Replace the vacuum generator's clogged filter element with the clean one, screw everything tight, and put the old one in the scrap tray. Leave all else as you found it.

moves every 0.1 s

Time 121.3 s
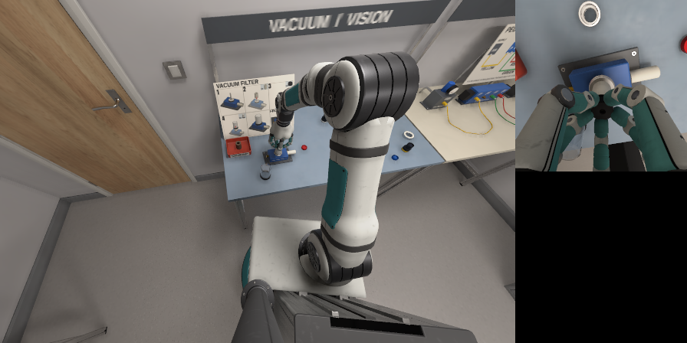C560 R528670387500600500548500412021t500482646i518494646m512516646r489515646l484495646e542543309

R500500499500511500500
hold
hold
Rt500506497i491502495m493493495r505494496l509503495
R501500498500498500500t500499500i499500500m500499500r501500500l500501500
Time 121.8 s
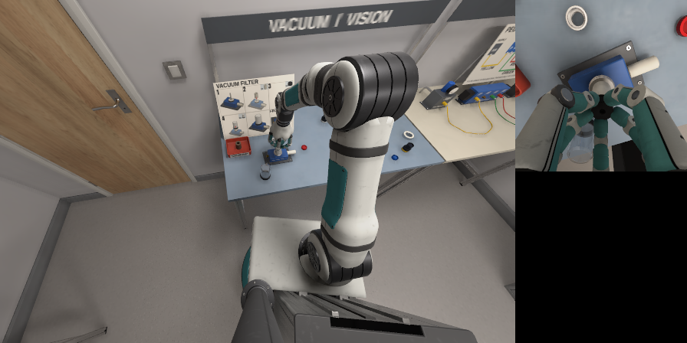C560 R528670388500600500539500408021t500482646i518494646m512516646r489515646l484495646e542543310

Ri501500500m500501500r500501500l499500500
R500500499500498500500m500501500r500501500
R500501499500497500500t500500499m500501500r499501500l499500500
R501500499500493500500t500499500i500499500
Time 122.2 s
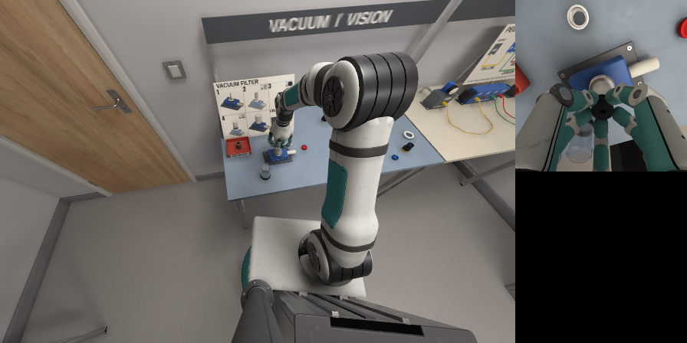C560 R528670387500600500542500409025t500481646i521494646m513518647r488516646l482494646e542543310

R501500499500483500500t500496500i503498500m502503500r498503500l496499500
R501499499500471501500t500496500i503498499m502503499
R501499499500460501500t500498500m502502500r499502500l498499500
R501499499501452500500t500499500i501500500m501500500l497499500
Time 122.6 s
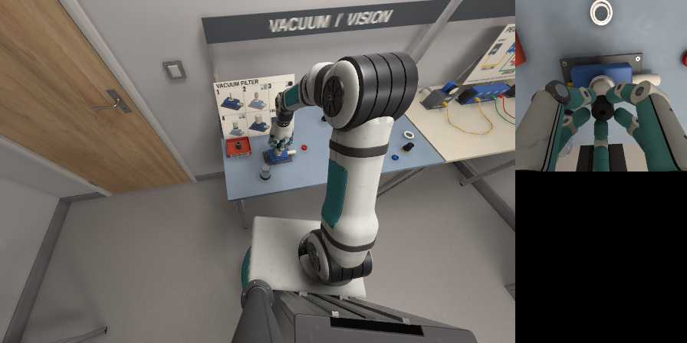C560 R528671387500600500574500433031t500477646i523492646m515520646r486519646l479493646e542543310

R501499499501448500500t500499500
R501499499500447500500m499500500
R501499499500447500500r499501500
R501499499500447500500
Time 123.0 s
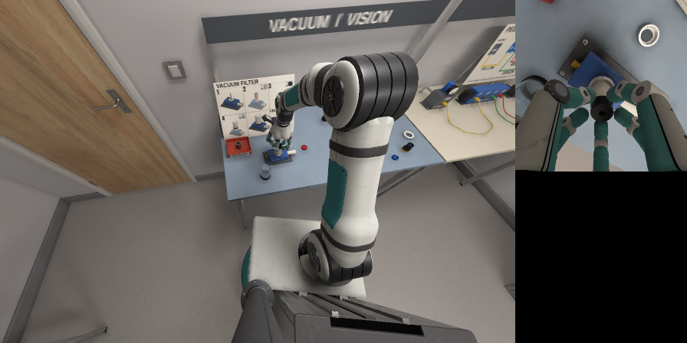C560 R528671387500600500600500505032t500476646i523492646m514520646r486519646l477493646e542543310

R501499499500448500500
R501499499500448500500
R501499499500447500500
R501499499499447500500
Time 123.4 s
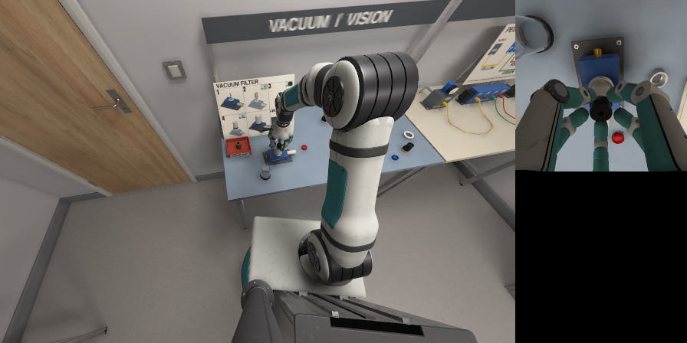C560 R528671387500600500567500574033t500476646i523492646m514520646r485520646l477492646e542543309

R501499499499447500500
R501499499500448500500
R501499499500448501500
R501499499500447501500
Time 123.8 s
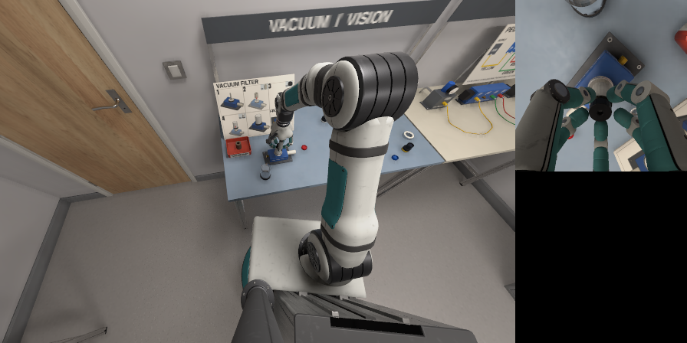C560 R528671387500600500495500600033t500476646i523492646m514520646r485520646l477492646e542543310

R501499499500447500500
R501499499500447500500
R501499499500448500500
R501499499500448500500
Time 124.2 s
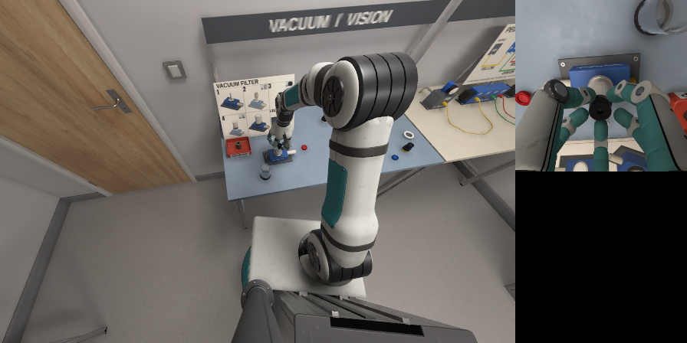C560 R528671387500600500426500567033t500476646i523492646m514520646r485520646l477492646e542543310

R501499499500447500500
R501499499500447500500
R501499499500447500500
R501499498500448500500
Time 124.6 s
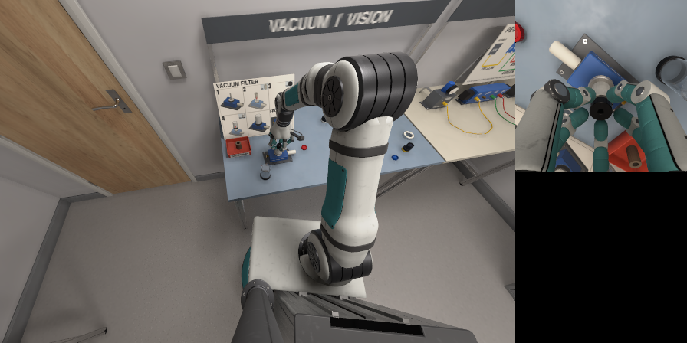C560 R529671387501600500400501494033t500476646i523492646m514520646r485520646l477492646e542543310

R501499498500448501500
R501499499500447501500
R501499500501447500500
R501499499501447500500
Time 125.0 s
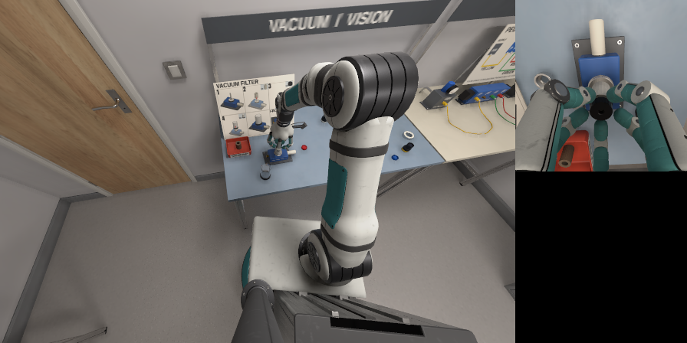C560 R529671387500600500434500425033t500476646i523492646m514520646r485520646l477492646e542543310

R501499498500448500500
R501499499500451500500
R501499499500469500500
R501499499500489500500
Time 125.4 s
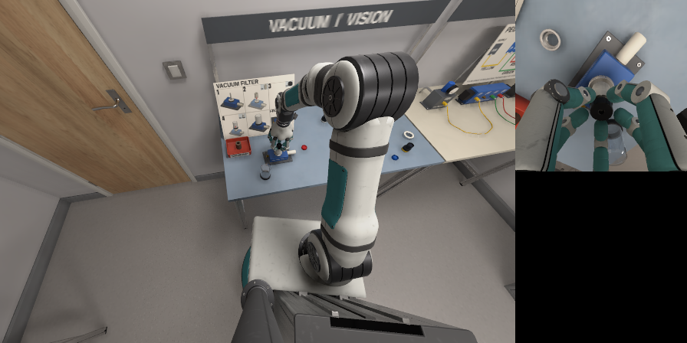C560 R529671387500600500493500400033t500476646i523492646m514520646r485520646l477492646e542543309

hold
hold
Rt500502500i498501500m499497500r502498500l503501500
R501499499500501500500t500504500i496501500m498496500r503497500l504501500
R501499499500502500500l504501500
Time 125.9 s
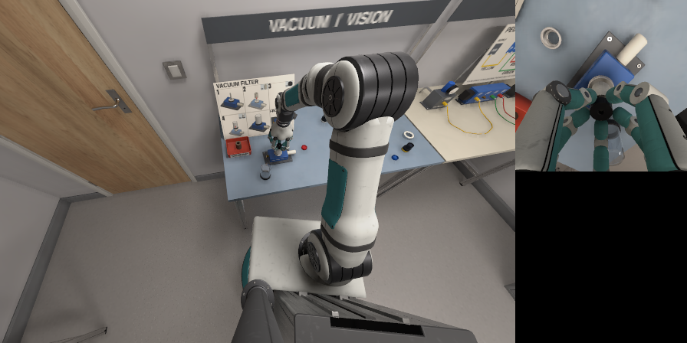C560 R529671387500600500494500400028t500479646i521493646m513518647r487518646l479493647e542543310

R501499499500502500500t500504500i496501500m497496500r502496500l505502500
R501499499500503501500t500504500i496501500m497496500r502496500l505502500
R501499499500506501500t500499500m497496500r502496500l502501500
R501499499500516500500t500502499i496501498m497496497r503497498l505501497
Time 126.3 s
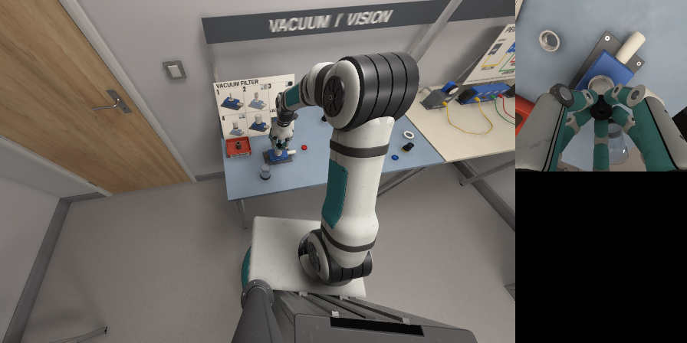C560 R529670387500600500485500401024t500479647i519493647m512515648r488516647l481494648e542543310

R501500499500528500500t500507496i490504494m493491493r507491494l512503493
R501500499500540500500t500513493i484506490m489486489r510486490l518505489
R501499499500549500500r509486490
R501499499500552500500
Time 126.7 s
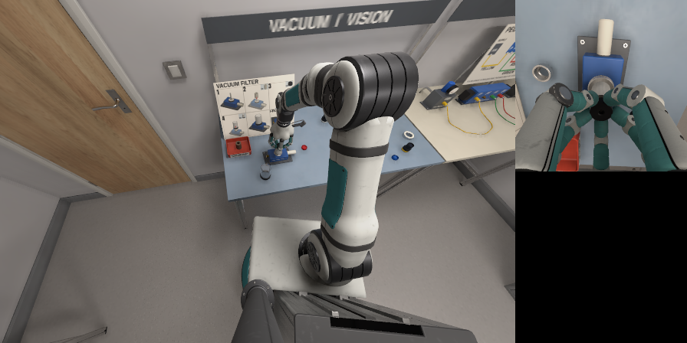C560 R529671387500600500430500428021t500481646i518494646m511514646r489515646l483494646e542543310

R501498499500553500500
R501498499500553499500
R501498499500553499500m489487490
R501498498500552500500
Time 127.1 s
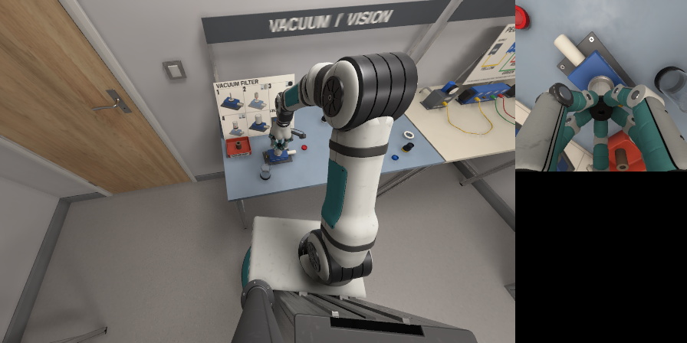C560 R529671387501600500400501499021t500481646i518494646m511514646r489515646l483494646e542543310

R501498498501552500500
R501499499500553500500
R501498499500553500500
R501498498500553500500
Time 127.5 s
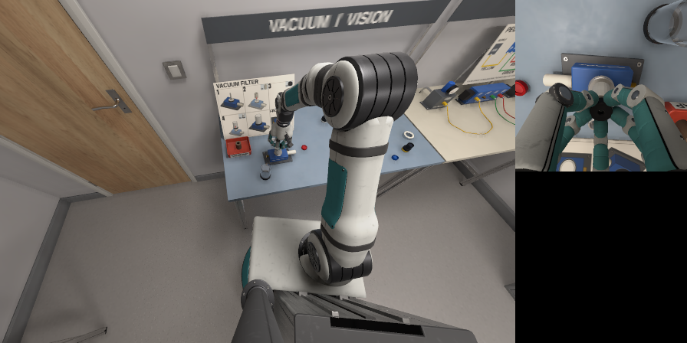C560 R529671387501600500429501570021t500481646i518494646m511514646r489515646l483494646e542543310

R501499498500553500500
R501499499500553500500
R501498499500553500500
R501498498501553500500
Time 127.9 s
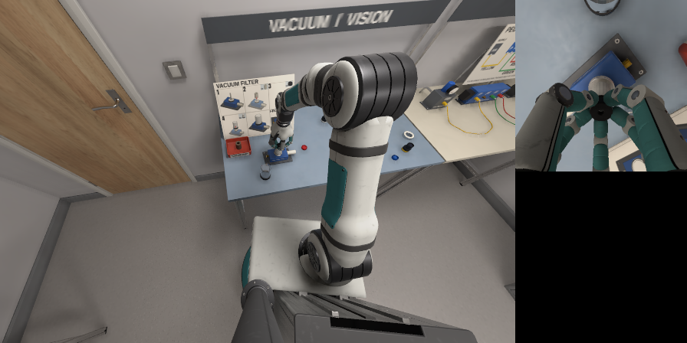C560 R529671387500600499500501600021t500481646i518494646m511515646r489515646l483494646e542543310

R501499498501553500500m489487491r510488491l517504490
R500499499500553500500
R500498499500553501500
R500498499500552501500
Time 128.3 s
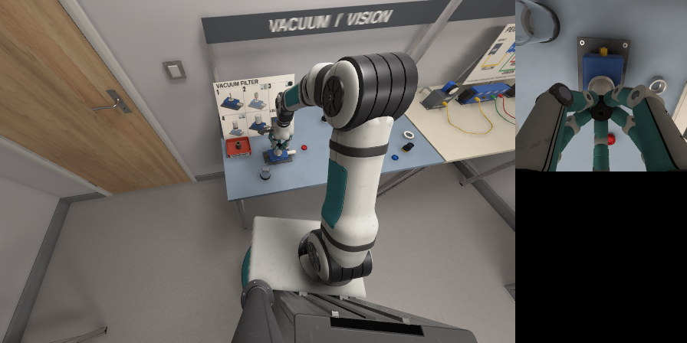C560 R529671387500600500571500570021t500481645i518494646m511515646r489515646l483494646e542543310

R501499499500552500500
R501499499500553500500
R500498499500553500500
R501499499500553500500i484504491
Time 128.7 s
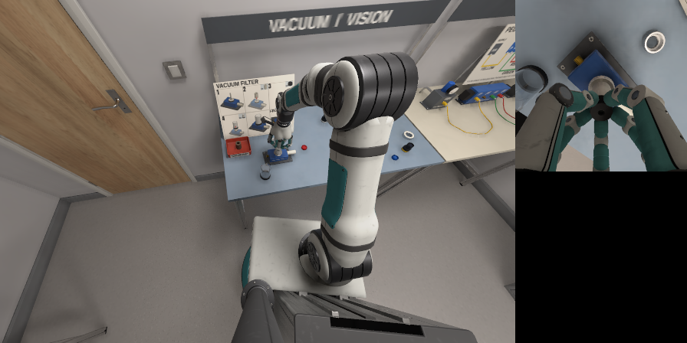C560 R529671387500600499600500499021t500481645i518494646m511515646r489515646l483494646e542543310

R501499499500553500500
R501498499501553500500
R501499499500553500500
R500499499500553500500
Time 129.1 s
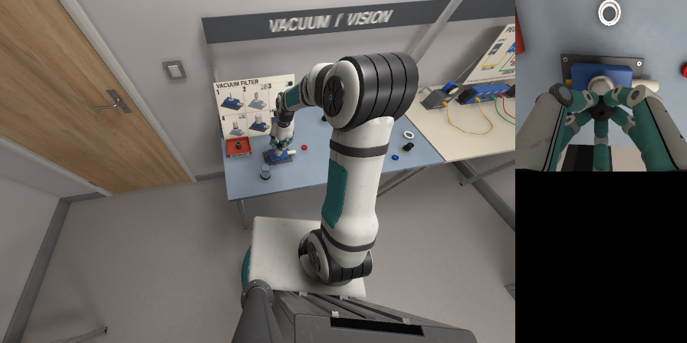C560 R529671387500600500570500428021t500481645i518494646m511515646r489515646l483494646e542543310

R501499499500549500500
R501499499500530500500
R501499499500511500500
hold
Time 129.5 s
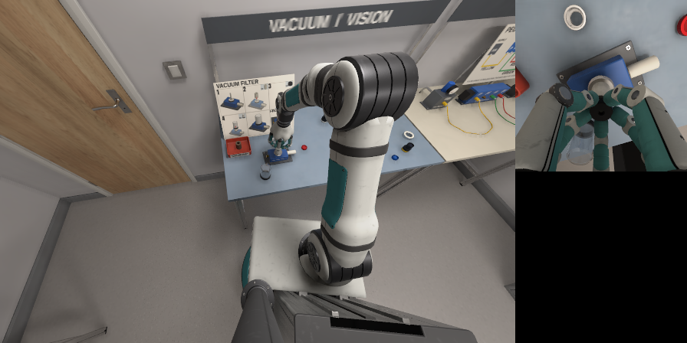C560 R529671387500600500538500408021t500481645i518494646m511515646r489515646l483494646e542543310

hold
Rt500508496i488503494m491490493r508490494l513504493
R501498499500499500500t500503499i496501498m497497498r503497498l504501498
R501498499500498500500t500499500i501500500m500501500r500501500l499500500
R501499499500498500500
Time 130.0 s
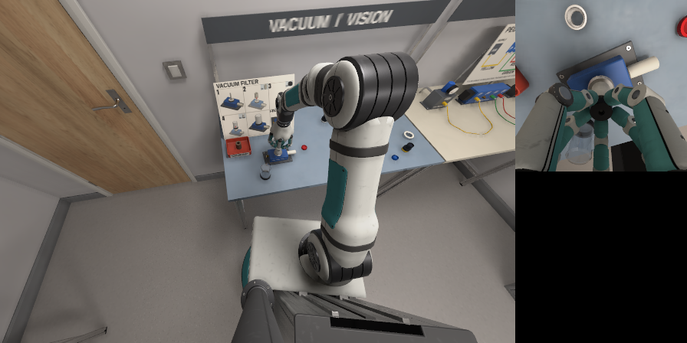C560 R529671387500600500540500408024t500480646i519494646m512516646r488516646l481494646e542543310

R501499499500497500500m501500500r500500499
R501499499500494500500t500499500i501500500m501500500r500500499l500500499
R501499499500484500500t500497500i503499500m502502500r499502500l498499500
R501499499500472500500r498502500l497499500
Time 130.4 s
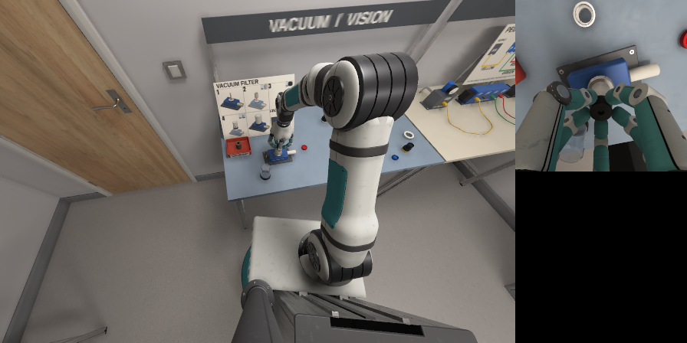C560 R529671387500600500556500417027t500478646i521494646m513517646r487517646l480493646e542543310

R501499499500460500500r499502500l497499500
R500499499500452500500m501502500
R500499499500448501500t500499500m501502500r499501500l498500500
R501499499500447501500i501499500
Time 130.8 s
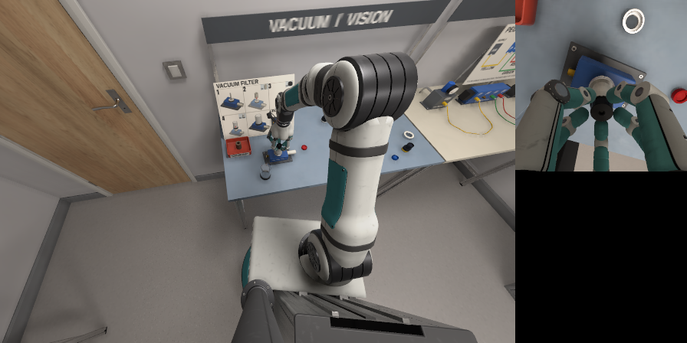C560 R529671387500600500597500474031t500476646i522493646m514519646r486519646l477492646e542543310

R502499499500448500500r499501500
R501499499500448500500r499501500l499500500
R500499499500447500500t500499500r499501500
R501499499500447501500t500499501r500501501
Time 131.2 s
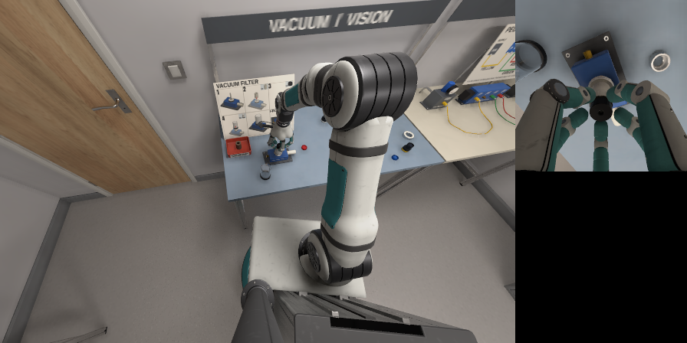C560 R529671387500600500586500550033t500475646i523492646m515520646r485520646l476492646e542543310

R501499499500447501500
R501499499500448500500
R501499499500448500500
R501499499500447500500i501500501
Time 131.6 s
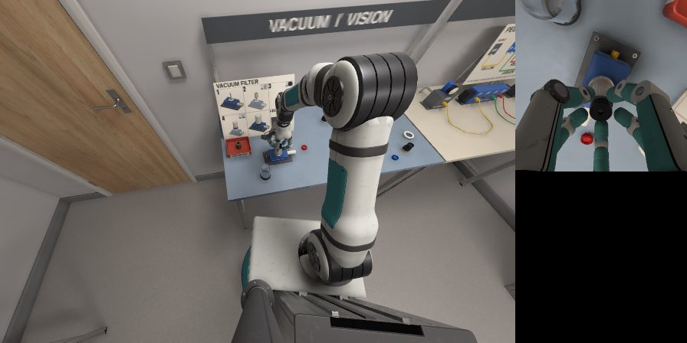C560 R529671387500600500525500597034t500475647i523492646m515520646r485521647l476492646e542543310

R501499499500447500500
R501499498500447500500
R501499499500447500500
R501499499500448500500
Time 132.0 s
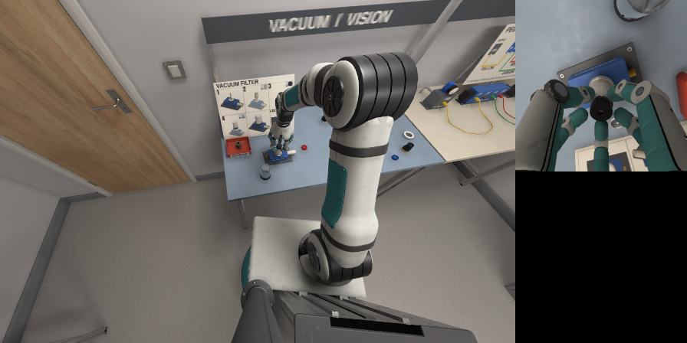C560 R529671387500600500449500586034t500475647i524492647m515520646r486521647l476492646e542543310

R501499499500448500500
R501499499500447500500
R500499499500447500500
R500499499500447500500
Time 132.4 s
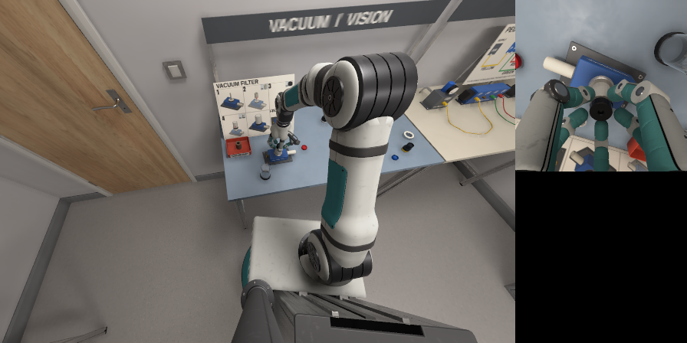C560 R529671387501600500403500524034t500475647i524492647m515520646r486521647l476492646e542543310

R501499499500447500500
R501499499500448500500
R501499499500448500500
R501499499500447500500
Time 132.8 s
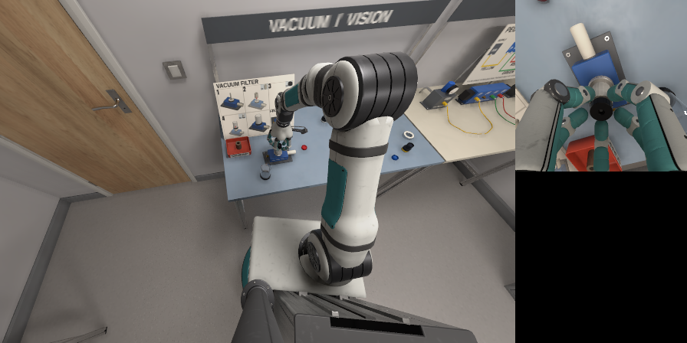C560 R529671387501600500414501449034t500475647i524492647m515520646r486521647l476492646e542543310

R501499498500447500500
R501499498500448500500
R501499499500448500500
R501499499500451501500
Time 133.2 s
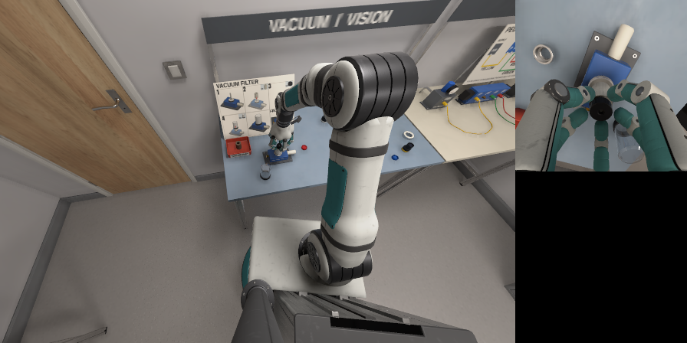C560 R529671387500600500475500403034t500475647i524492647m515520646r486521647l476492646e542543310

R501499499500469501500
R501499499500489500500
hold
R501499499500500500500
hold
Rt500502500i497501500m499499500r501498500l501500500
